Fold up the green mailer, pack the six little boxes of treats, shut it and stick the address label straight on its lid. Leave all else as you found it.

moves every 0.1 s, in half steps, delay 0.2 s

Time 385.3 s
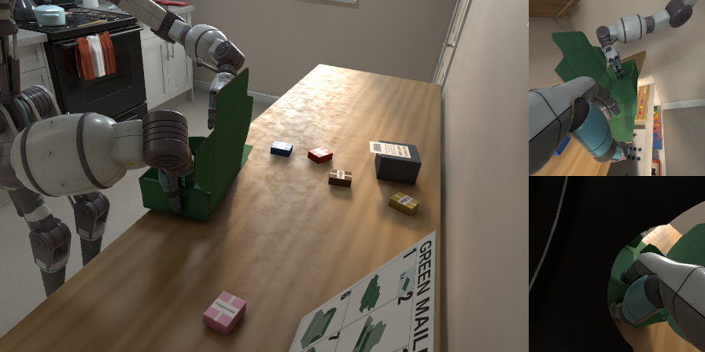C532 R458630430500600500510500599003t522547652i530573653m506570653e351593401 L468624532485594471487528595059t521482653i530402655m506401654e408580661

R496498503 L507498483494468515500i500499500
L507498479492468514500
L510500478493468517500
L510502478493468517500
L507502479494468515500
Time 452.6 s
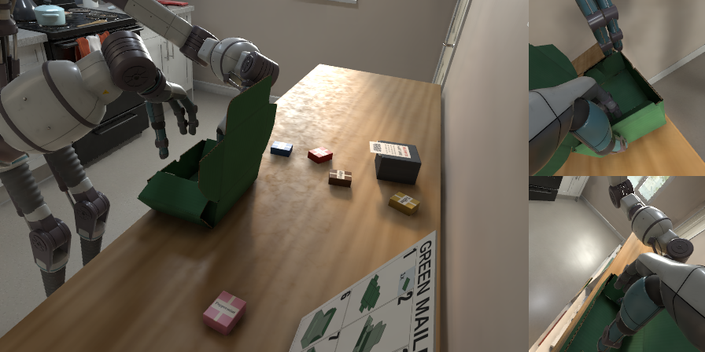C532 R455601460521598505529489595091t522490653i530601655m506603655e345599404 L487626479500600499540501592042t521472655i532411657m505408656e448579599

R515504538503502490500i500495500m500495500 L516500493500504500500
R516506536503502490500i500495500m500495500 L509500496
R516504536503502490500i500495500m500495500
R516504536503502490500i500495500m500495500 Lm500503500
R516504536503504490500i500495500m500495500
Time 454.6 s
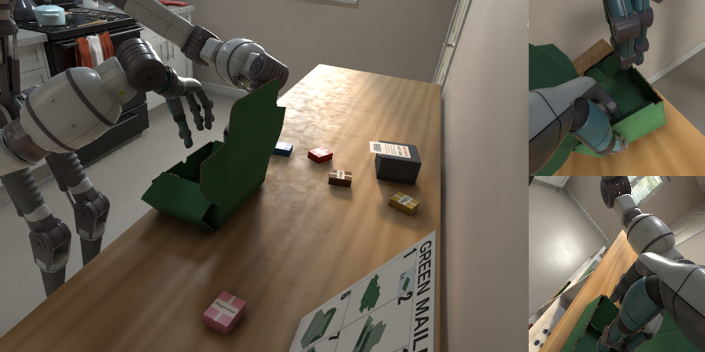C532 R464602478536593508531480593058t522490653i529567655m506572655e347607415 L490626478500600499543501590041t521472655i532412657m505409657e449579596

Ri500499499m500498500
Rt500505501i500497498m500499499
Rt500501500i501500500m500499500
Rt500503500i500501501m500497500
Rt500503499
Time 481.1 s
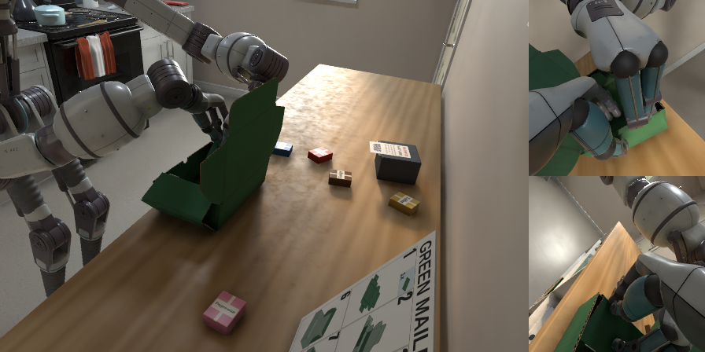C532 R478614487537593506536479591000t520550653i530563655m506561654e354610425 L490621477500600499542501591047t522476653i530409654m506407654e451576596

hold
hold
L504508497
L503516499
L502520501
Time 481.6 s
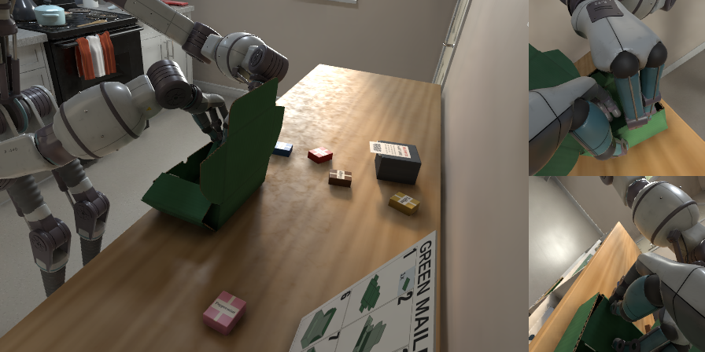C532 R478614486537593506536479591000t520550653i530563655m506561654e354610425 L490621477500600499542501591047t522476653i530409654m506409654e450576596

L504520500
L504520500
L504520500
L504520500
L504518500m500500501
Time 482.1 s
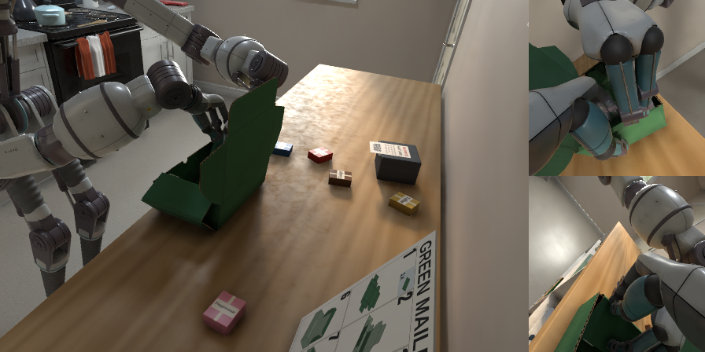C532 R478614486537593507536479591000t520550653i530563655m506561654e354611425 L490625478500600499543501590047t522476653i530409654m506409654e449578596

L503514499
hold
Lm499501500
Li500500501
Lm500502500
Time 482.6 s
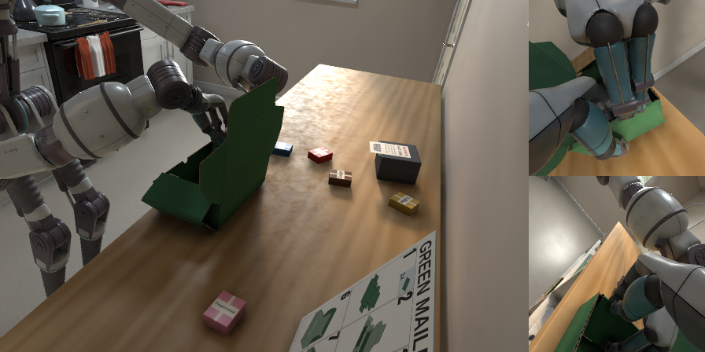C532 R478614486537593507536479591000t520550653i530563655m506561654e354611426 L490628478500600499543501590047t522476653i530408655m505408655e449579596

hold
Lm500502499
Lt500494500i500499499m500499499
Li500504501m500504501
Li501504501
Lt500497500
Lt500496500
Lt500495500i500502500
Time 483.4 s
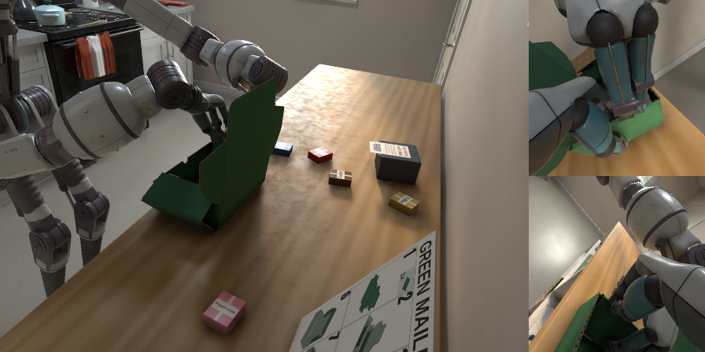C532 R478614486537593507536479591000t520550653i530563655m506561654e354611426 L490628478500600499543501590040t522471653i531411656m506410656e449579596

Lt501493500
Lt501493499
Lt500494499
Lt500497499
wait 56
L504502500t500499500
L505504503t500499500i500501500m500501500
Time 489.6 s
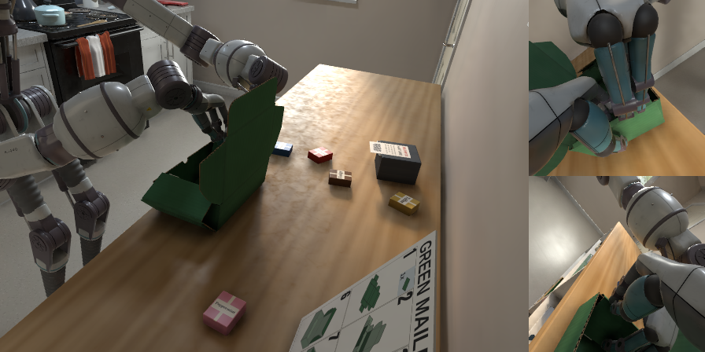C532 R478614486537593506536479591000t520550653i530563655m506561654e354611425 L490628478500600499543501591039t522470654i531411656m506410657e449579596

L506504506t500501500i500499500m500499500
L505504507
L505504507t500502500i500499500m500499500
L506504506t500502500
Lt500503500i500499499m500498499
Lt500503500i500498499m500497499
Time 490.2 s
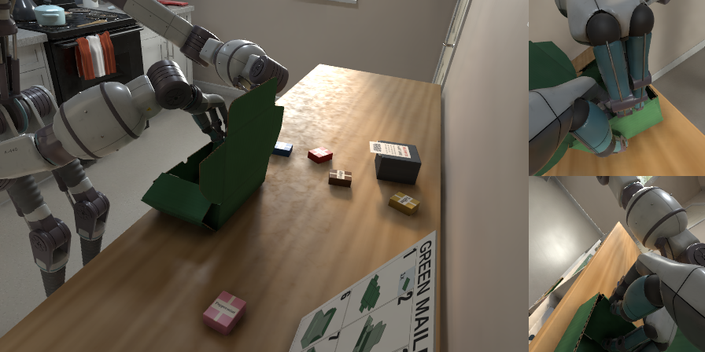C532 R478614486537593507536479591000t520550653i530563655m506561654e354611425 L491628479500600499542501591043t522471654i531407656m505407657e449579597

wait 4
Lm500501500
Li500502500
Lm500502500
hold
Li500502500
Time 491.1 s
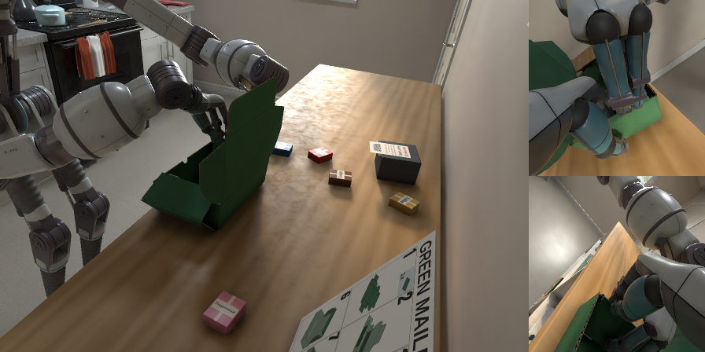C532 R478614486537593507536479591000t520550653i530563655m506561654e354611425 L491628480500600499542501591049t522474654i531405656m505404656e449579597

hold
Li500502500
Li500503500
Lm501502500
hold
hold
hold
Lm500501500
hold
Lm499501500
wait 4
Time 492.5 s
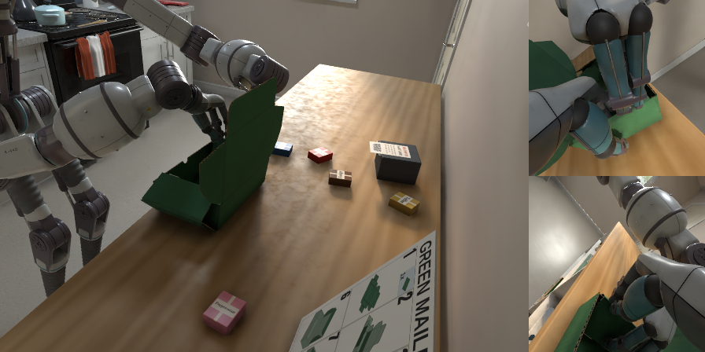C532 R478614486537593507536479591000t520550653i530563655m506561654e354611425 L491628480500600499543501591048t522474654i530406656m506405657e449579597

hold
hold
hold
hold
Lm500501499
hold
hold
hold
Li499502500
hold
Lm501501500
Li500502500
Lm500501501
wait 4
Li501502500
hold
Lm500500499
L505504503
L506504506i500501499
L505502507
L505502507
R500524496 L508502507i499503500m500501500
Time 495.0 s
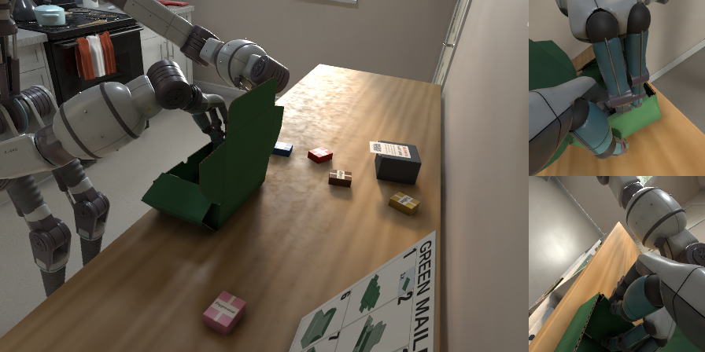C532 R478614486537593507536479591000t520550653i530564655m506561654e354611425 L492628481500600499542501591050t522474654i531404656m506404656e449579597

L508504507
L507502508i499504500m500502500
L507502508i499505500m500503500
Li500506500m500504500
L504504502i500506499
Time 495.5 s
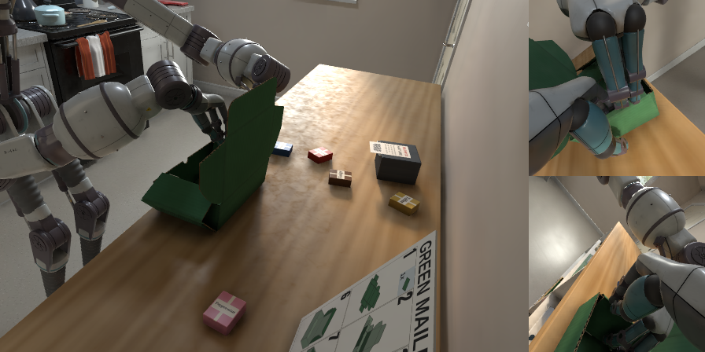C532 R478614486537593507536479591000t520550653i530564655m506561654e354611426 L493628482500600499543501590050t522474654i530403656m506404656e449579599

Lm500502500
Li500505499
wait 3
Lm500501499
hold
Lm500500499
Li501504500
hold
hold
Lm500499501
hold
hold
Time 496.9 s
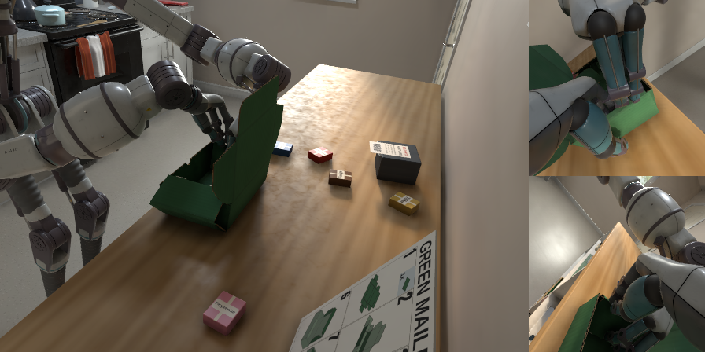C532 R478614486537593507536479591000t520550653i530564655m506561654e354611426 L493628483500600499542501591048t522474654i531406656m506405656e449579599

Li499505500m500501500
hold
hold
hold
hold
hold
hold
Li500504499
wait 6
Li501504500
hold
hold
hold
hold
hold
Li499504499
hold
hold
hold
hold
Lt502483500i499498499m500513499
Lt501484501i499512500
Lt502483499i500511500m499513498
Lt501492499m499515495
Lm500516494
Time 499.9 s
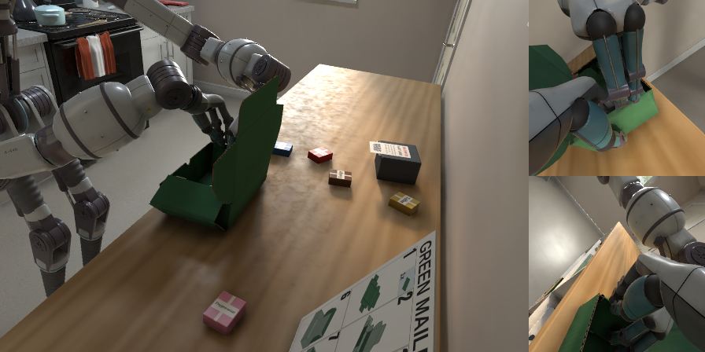C532 R478614486537593507536479591000t520550653i530564655m506561654e354611426 L493628482500600499543501590026t523459654i530411656m505413657e449579599

Lt500493499i500505500m501516494
Lt500488497i500506500
Lt500484495i500507499m502513495
Lt499484495i500507499
Lt499483494i499507499
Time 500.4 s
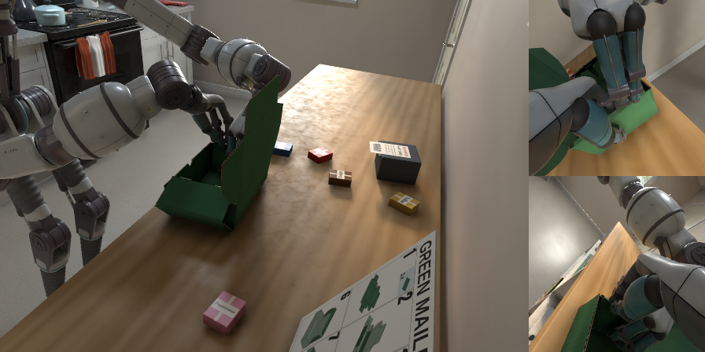C532 R478615487537593507536479591000t520550653i530564655m506561654e354611426 L493628483500600499543501590017t524456654i530416656m504421654e449579599

Lt498482494m501511495
hold
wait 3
L501500494
hold
hold
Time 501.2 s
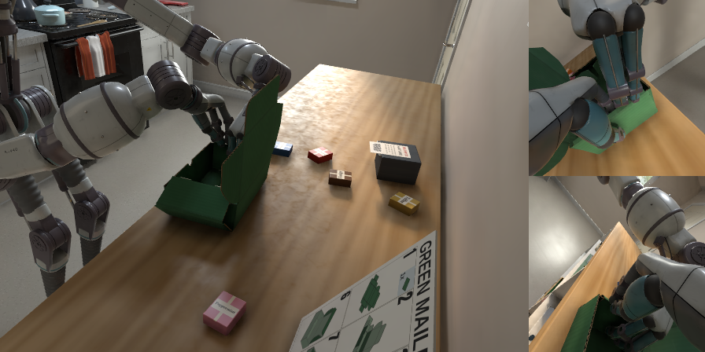C532 R478615487537593506536479591000t520550653i530564655m506561654e354611426 L493628483500600499543501590015t523455653i530417656m505421654e449579599

hold
R500518496
R498512495
R498506495
R498502495
R497498496
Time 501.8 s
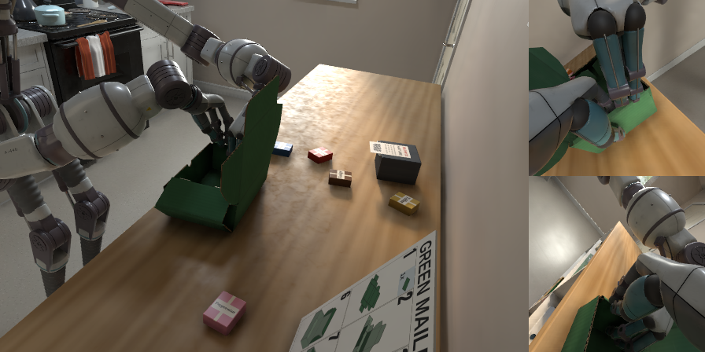C532 R478614486537593506537480591000t520550653i530563655m506561654e354610425 L493628482500600499543501590013t523453653i530418656m505421654e449579598

R499494497
R498496499
hold
Rt501502499i500499499m500502500
Rt501503499
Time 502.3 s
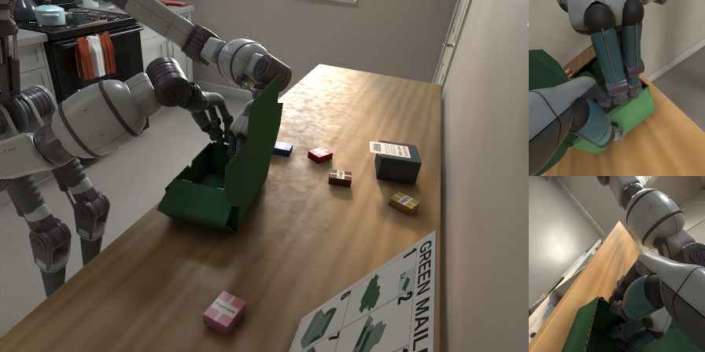C532 R477613485537593506537480591000t520550653i530563655m506561654e354610424 L493628482500600499543501591013t523453653i530417656m505422654e449578598

Rt502505498i500497498
Rt502509497i499494497m500499499
Rt502510497i499493497m500498499
Rt502510497i499492497
Rt502511497m500498499
Rt502511496i500491496m500497498
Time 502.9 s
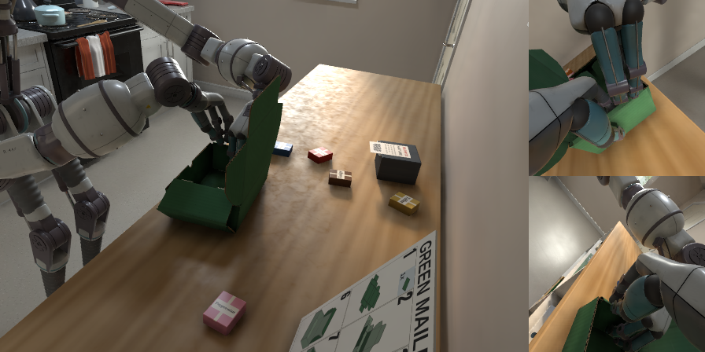C532 R477613485536593506537480591000t520552652i530565655m506563654e354610424 L493628482500600499543501591013t523453653i530417656m505422654e449579598

Rt503512496i500490496
Rt503513495
Rt503513495i499489496m501497499
Rt503514495
Rt503515494i499488495m500496498
Rt503516494i499487495
Rt503517494m500495498
Rt503517493i498486494m501495498
Rt503516494i498487495m501496498 Lt500491497i500515496m501502500
R500502500t503515494i499488495 Lt501479492i500523493m501507498
Rt504517493i500487494 Lt503468485i500529489m501510496
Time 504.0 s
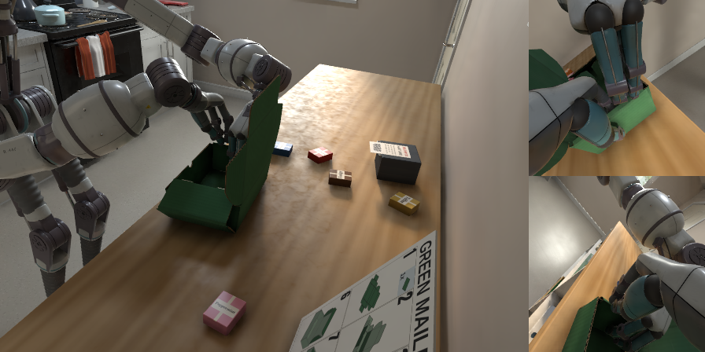C532 R477613485536593506537480591000t520553652i529564655m506562654e354610424 L493628482500600499542501591013t523453653i530418656m505421654e449579598

Ri500486494 Li499526490
Rt504521491i499482493m500492497 Lm501509496
Rt504517494i499483494m500493498
Rt503512496i499486495m500495498 Lt504470487m501510496
Rt502501500i500497499m501502500
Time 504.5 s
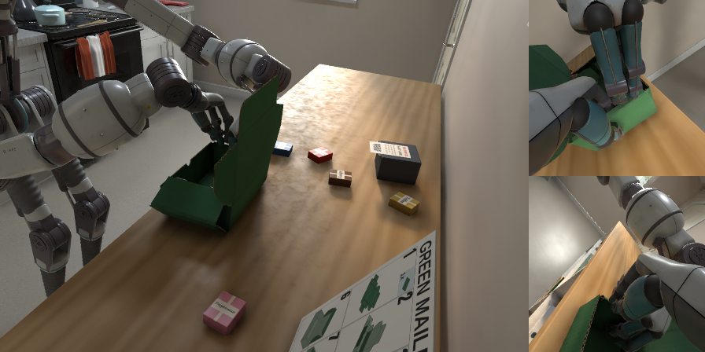C532 R477613485536593506537480591000t520553652i530563655m505560654e354610424 L493628482500600499542501591008t522451652i529422655m506423654e449579598

Rt502500500i500500499m501504500
Rt502502499i500499499m500502500
Rt503512496i499487496m500495499 L500500500
Rt502508498i499490497m500495499
Rt502504499i499492498m500497500
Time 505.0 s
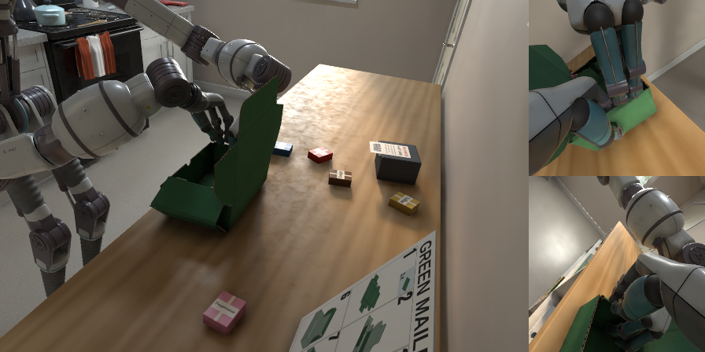C532 R477613485536593506537480591000t520552652i530564655m506562654e354610424 L493628482500600499543501591008t522451652i529422655m506423654e449579598

Rt502501500i500499499m500502500 L498498504
Rt502500500i500501499m500503500
hold
R500502500t502504499i500501499m500501500
Rt502507498i500499499m500499499
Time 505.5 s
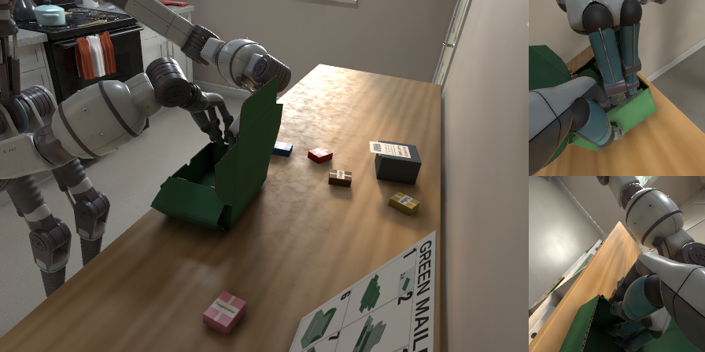C532 R477613486536593506537480591000t519549653i530561654m506563654e354610425 L493628483500600499542501591008t522450652i529422655m506423654e449579599

Rt502508498i500499499
Rt503509498i500498499
Ri500498499m500499500
Rt503507498i500499499
Rt502504498i500501499m501500500 Lt505471487i500524491m500510496
Rt502503499m500501500
Rt503508498i500498499m500499500
Rt503515496i499494497m500497499
Rt503513496i499495497
Rt503505498i500500499m500500499
Rt503503499i500501500m500501500
Rt504509497i500498498m500499499
Rt504518494i500493496m500496498
Ri500492496
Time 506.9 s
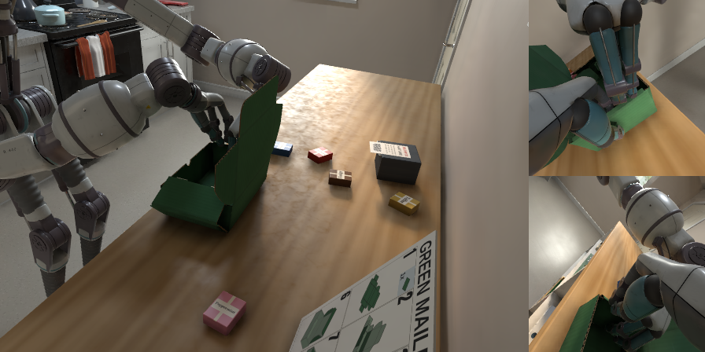C532 R477613485536593506537480591000t519549653i530561654m506563653e354610425 L493628483500600499542501591008t523450652i530422655m506423654e448579599

Ri499493496
Rt504515495i499494497
Rm501498499
Ri500494497 Lt506470486
Rt505516495i500494497m501497499
Rt505518494i499493496
Rt505517494i499493496
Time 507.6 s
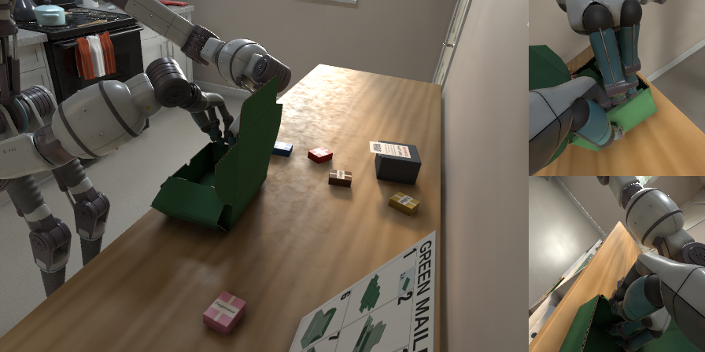C532 R477613485536593506537480591000t518550653i530560654m506562653e354610425 L493628483500600499542501591008t523450652i530422655m506423654e448579599

Rt504514496i500495497m500498499
Ri500495497
Rt504513496i500495497
Rt504507498i500499499m500499500
Rt504506498i500500499m499500500
Rm500500499
Rt503509497i499499498m500499499
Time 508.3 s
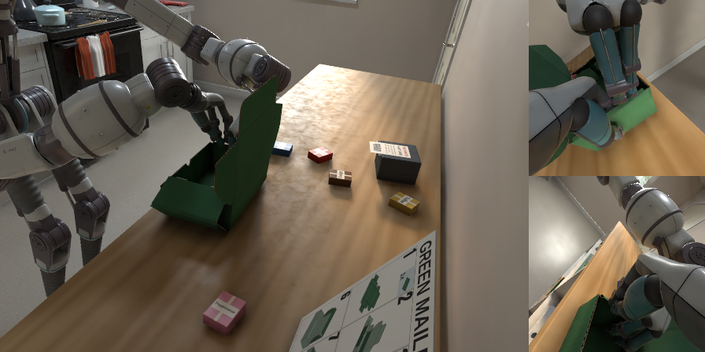C532 R477613485536593506537480591000t519549653i530560654m506563654e354610425 L493628483500600499542501591008t523451652i530422655m506423653e448579599

Rt504516495i499494497m501497499
Rt506532485i498477489m501488495
Rt506526489i499479492m501489496
Rt505521492i499483493m500491497
Rt505516494i499487494m500493497
Rt504515495i498488495m500494497
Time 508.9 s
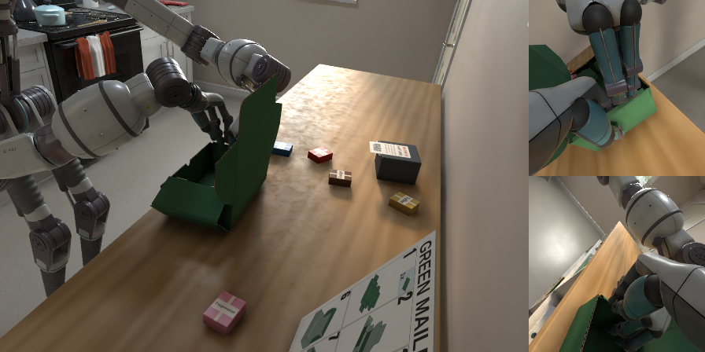C532 R477613485536593506537480591000t518552652i530561654m506561654e354610425 L493628483500600499542501591008t523450652i530422655m506423653e448579599

Rt503510497i496493497m501496498
Rt503499500i499503500m501503500
Rt503499500i499504500
Rt503503499i500500499m500501499
Rt503510497i499490497m500494498
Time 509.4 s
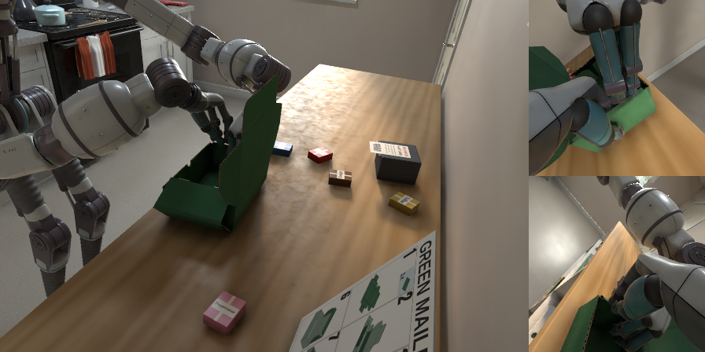C532 R477613485536593506537480591000t519551653i530562654m506563654e354610424 L493628483500600499542501591007t523450652i530422655m506424653e448579599

Rt503505499i500492499m500496500 Lt505476490i499520493m500508496
L500500500t504483494i499515496m500505498
Rm500498499 Lt504487495i500513496m500504498
Rt502501500i499502500m500503500 Lt503489497i500511497m500503499
Ri499503500 Lt503491497i500510497
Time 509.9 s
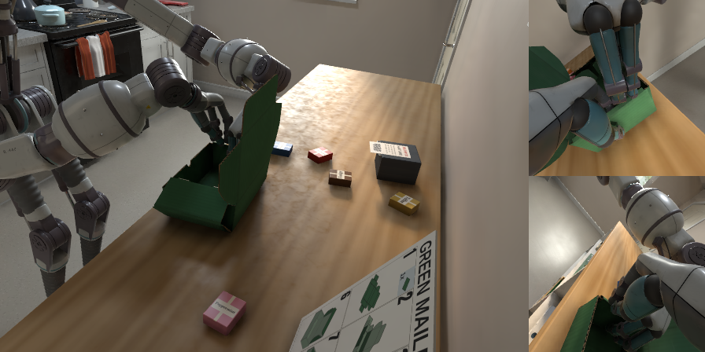C532 R477613485536593506537480591000t519550653i531561654m506561655e354610425 L493628483500600499543501591009t524451653i530421656m505423653e448579599

Rt502502500m500502500 Lt502492498i499509498m500502499
Rt503504499i500501500 Lt502493498i499508498
Lm501501499
Lt501493498i500507498
Rt503506498i500501499m500499499 Lt501494498m500501500
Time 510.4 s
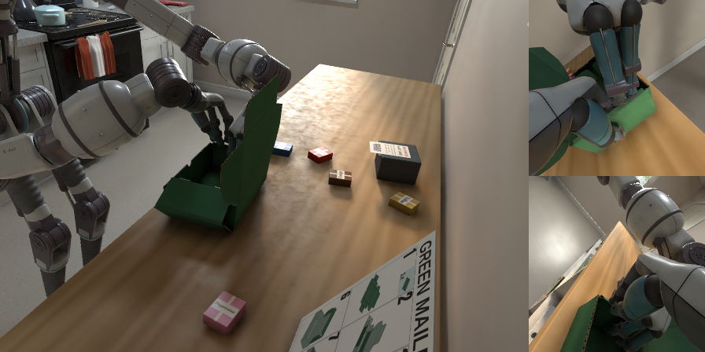C532 R477614485536593506537480591000t519549653i530561654m506564654e354610425 L493628483500600499542501591011t524453653i530421656m506423653e449579599

Ri500500499
Rt503509497i500498498m500498499
Rt504512497i500497498m500498499 Lt501494498i500506498
R501500498t504513497i500496498m500497499
R502500492t504512497i500497498m501498499
R502500488t503505498i500501499m501500500
R502504492t505518494i499489496m501493498
R499508497t504513496i499491497m500494499
R498510499t504508498i499495498m500496499
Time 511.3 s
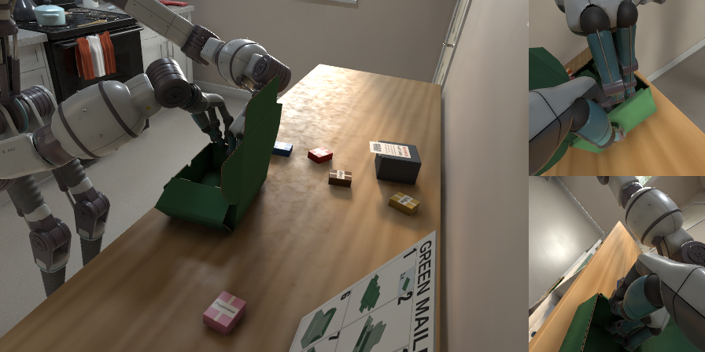C532 R478613484536593506537480591000t519550653i530560654m506562654e354610424 L493628483500600499542501591011t524454653i530420656m505423654e448579599

R499514497t503506498i500496498m500498499
R501518498i500495498
R501522498
R501524498
R501526498
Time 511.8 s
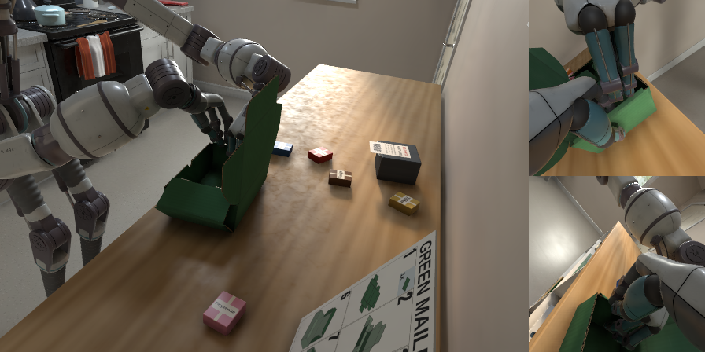C532 R478613484537593507537479591000t519550653i530562654m506562655e353610424 L493628483500600499542501591011t524453653i530421656m505423654e448579599

hold
hold
R501526498
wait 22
Lt500494498m501501499
hold
hold
hold
hold
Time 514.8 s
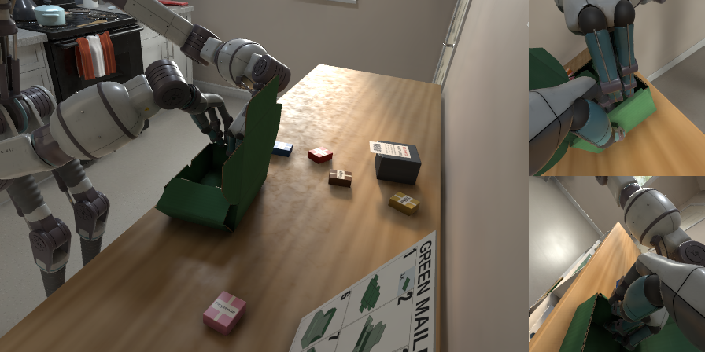C532 R478613484537593507536479591000t519550653i530561654m506561654e353610424 L493628483500600499542501591011t523453653i530421655m506423653e448579599

hold
hold
hold
hold
hold
hold
hold
hold
hold
hold
hold
hold
hold
hold
hold
hold
hold
hold
hold
hold
hold
hold
hold
hold
hold
hold
hold
hold
hold
hold
hold
hold
hold
hold
hold
hold
hold
hold
hold
hold
hold
hold
hold
Lt501493498
hold
hold
Lm499500500
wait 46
R501522498 Lt501486495i499511497m501503499
R501518498 Lt502475490i499518494m501507498
R501512498 Lt503467485i499523492m501509497
R500508500 Lm500508497
R500508500
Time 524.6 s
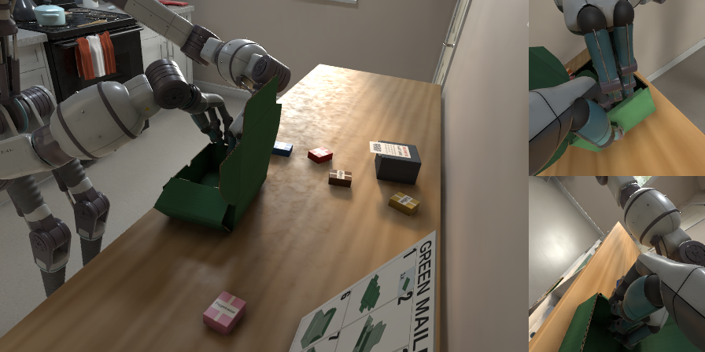C532 R478613484537593506537479591000t519550653i530561654m506561654e354610424 L493629483500600499542501591004t523449652i530424655m506425653e448579599

hold
Li500521492
hold
hold
hold
hold
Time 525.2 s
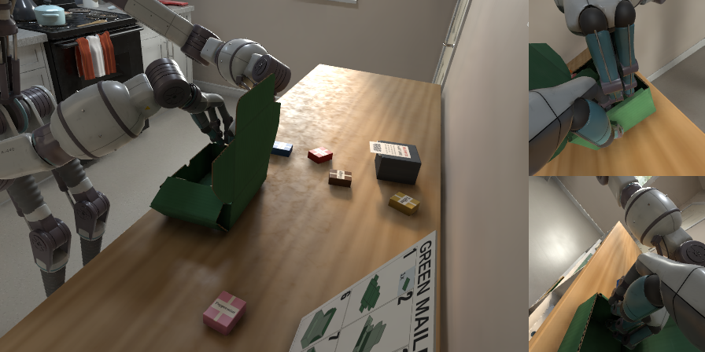C532 R478613484537593506537480591000t519550653i530561654m506561654e354610424 L493628482500600499543501591003t522448651i530424655m505425653e449579599

hold
Lt505473487
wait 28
Lt506473487m501508496
hold
hold
hold
hold
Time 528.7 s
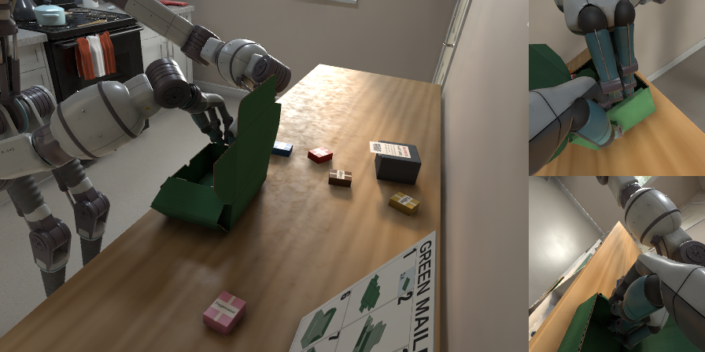C532 R478613484537593506537480591000t519550653i530561654m506561654e354610424 L493628483500600499542501591003t523448651i530424655m506425652e448579599

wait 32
R500510500
R500514500
R500516500
R500518500
R500520500
R500524500
R500526500
R500528500
hold
Lt507472487m500509496
hold
hold
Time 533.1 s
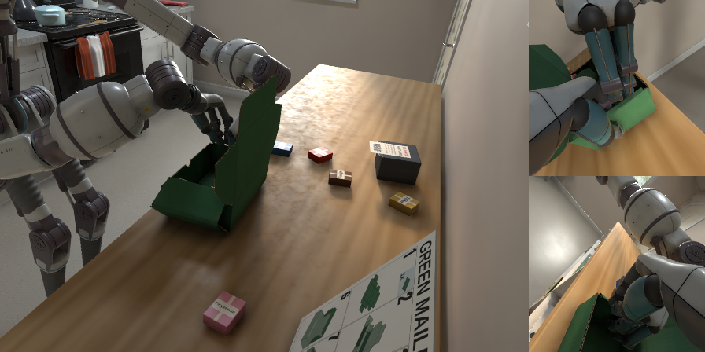C532 R478613484537593507537479591000t519549653i530561654m506561654e353610424 L493629483500600499542501591003t523448651i530424655m506426652e448579599

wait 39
Lt507475489i499519494m500507497
Lt506482493i499514496m500505498
Lt506486494i499511496m500504498
Lt506488496i500509497m500503499
Lt505490497i500508498m500502499
Lt504492497i500507498m500501499
Lt503493497i500506498
Lt502493498m501501500
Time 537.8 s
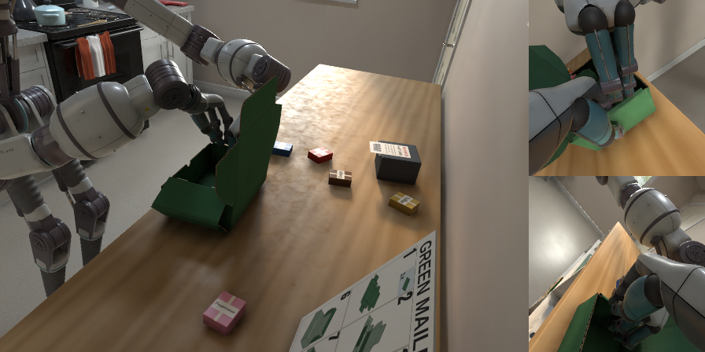C532 R478613484537593507537479591000t519549653i530561654m506561654e353610424 L493628483500600499542501591005t525450652i530423655m505425652e448579599

Lt502494498
Li500505498
Lt501494498
hold
hold
hold
hold
Lt501495498
hold
hold
hold
hold
hold
hold
hold
hold
hold
hold
hold
hold
hold
hold
hold
hold
hold
hold
hold
hold
hold
hold
hold
Lt500494498i500505499
hold
hold
hold
hold
hold
hold
hold
hold
hold
hold
hold
hold
hold
hold
hold
hold
hold
hold
hold
hold
hold
hold
hold
hold
hold
hold
hold
hold
Lt499495498
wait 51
R500522500 Lt500496499i500504499
R500516500 Lt500499500i500501500m500501500
R500510500 Lt500499500i500501500m500501500
